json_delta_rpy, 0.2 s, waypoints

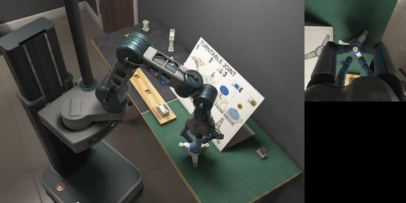R 532 228 909, 0 0 -100, -82 -57 0, 34, tips 0 -27 157, 26 0 156, 0 26 156, -25 0 156. Base. Camera 853 -416 1959, -43 49 -76, 75 66 0

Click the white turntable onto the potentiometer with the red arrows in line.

{"arm": {"position": {"x": -1.4, "y": 0.2, "z": 49.9}, "rotation": {"roll": 0.0, "pitch": 0.0, "yaw": 12.0}, "grip": 0.27, "thumb": {"thumb_x": 0.0, "thumb_y": -4.3, "thumb_z": 0.8}, "index": {"index_x": 6.0, "index_y": 0.0, "index_z": 1.0}, "middle": {"middle_x": 0.0, "middle_y": 6.0, "middle_z": 1.0}, "ring": {"ring_x": -6.2, "ring_y": 0.0, "ring_z": 1.2}}, "base": {"forward": -0.1, "left": 0.0, "turn_left": 0.0}}
